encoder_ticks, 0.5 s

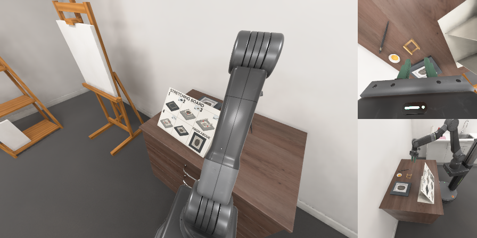R joints 1 41 63 7 65 137, 681 -45 264, 18 12 -98, -64 77 -3, 34. Torso joints 545. Base. Head 22 42. Camera -90 31 743, 69 28 -67, 38 -93 0
2055,2517,2770,2133,2788,3603,34,545,0,0,2048,2299,2526

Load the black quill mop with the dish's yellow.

2123,2580,2779,2207,2591,3649,34,545,0,0,2048,2300,2527
